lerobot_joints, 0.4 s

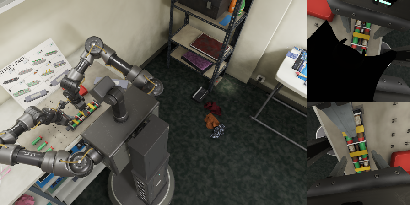R joints 112 -2 -108 106 -66 16 110, 431 7 924, 0 0 -100, 100 -3 0, 74. L joints 103 35 -107 125 -44 5 89, 433 79 927, -2 -53 -85, -100 4 0, 0. Torso joints 672. Base. Camera -391 322 2172, 33 -43 -84, -79 -61 0
{"right_j1.pos": 112.0, "right_j2.pos": -1.7, "right_j3.pos": -108.1, "right_j4.pos": 106.4, "right_j5.pos": -65.7, "right_j6.pos": 15.9, "right_j7.pos": 109.9, "right_grip.pos": 67, "left_j1.pos": 103.2, "left_j2.pos": 35.2, "left_j3.pos": -107.3, "left_j4.pos": 124.6, "left_j5.pos": -44.0, "left_j6.pos": 5.1, "left_j7.pos": 88.6, "left_grip.pos": 0, "t1.pos": 672.4, "forward.pos": 0.0, "left.pos": 0.0, "turn_left.pos": 0.0}

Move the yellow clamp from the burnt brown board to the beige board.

{"right_j1.pos": 111.2, "right_j2.pos": -1.7, "right_j3.pos": -108.6, "right_j4.pos": 106.6, "right_j5.pos": -65.5, "right_j6.pos": 15.0, "right_j7.pos": 109.8, "right_grip.pos": 67, "left_j1.pos": 102.3, "left_j2.pos": 34.9, "left_j3.pos": -107.6, "left_j4.pos": 124.2, "left_j5.pos": -43.8, "left_j6.pos": 4.3, "left_j7.pos": 87.9, "left_grip.pos": 0, "t1.pos": 672.3, "forward.pos": 0.2, "left.pos": 0.0, "turn_left.pos": 0.0}
